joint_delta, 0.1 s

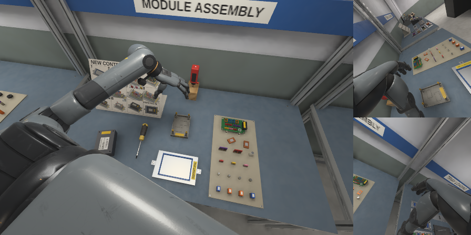R joints 52 136 -43 127 117 -50 19, 461 -425 1432, 0 0 -100, 100 0 0, 96, tips 17 -13 122, 29 106 123, 6 107 125, -18 107 121. L joints 7 55 -8 113 77 -71 -31, 512 282 1129, -3 -2 -100, -55 83 0, 96, tips 17 24 117, 30 -115 118, 6 -117 119, -19 -118 115. Torso joints 906. Base. Head 29 56. Camera 112 35 1650, 49 27 -83, 48 -88 0

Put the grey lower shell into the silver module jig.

R500499500499500500500500 L527460435429489524418500t500501499i500500500m500499501r500500500 E499500
